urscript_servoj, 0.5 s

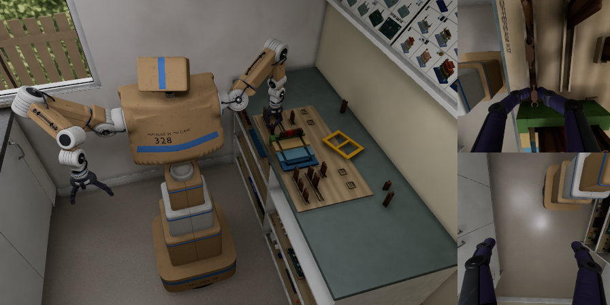R joints -9 133 17 136 -60 31 65, 254 -381 269, 0 0 -100, 0 100 0, 126, tips 0 -74 146, 0 74 147. L joints 39 133 -140 116 3 7 -33, -151 550 74, 0 0 -100, 2 100 0, 6, tips 0 12 145, 0 -10 146. Torso joints 586. Base. Camera 1193 -68 1390, -67 18 -72, 27 96 -1
servoj([-0.1489, 2.3145, 0.3052, 2.3746, -1.0412, 0.5422, 1.1325]) # right
rq_move(0) # right
set_thumb([0.000, -0.074, 0.146]) # right
set_index([0.000, 0.074, 0.147]) # right
servoj([0.6720, 2.3284, -2.4500, 2.0251, 0.0440, 0.1171, -0.5721]) # left
rq_move(244) # left
set_thumb([0.000, 0.012, 0.145]) # left
set_index([0.000, -0.010, 0.146]) # left
set_torso([0.586])
set_base([0.000, 0.000, 0.0000])

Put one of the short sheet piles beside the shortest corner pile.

servoj([-0.1518, 2.3141, 0.3051, 2.3750, -1.0401, 0.5393, 1.1333]) # right
servoj([0.4460, 2.4452, -2.3389, 2.1031, 0.0977, 0.2376, -0.5606]) # left
rq_move(255) # left
set_thumb([0.000, -0.007, 0.135]) # left
set_index([0.000, 0.018, 0.129]) # left
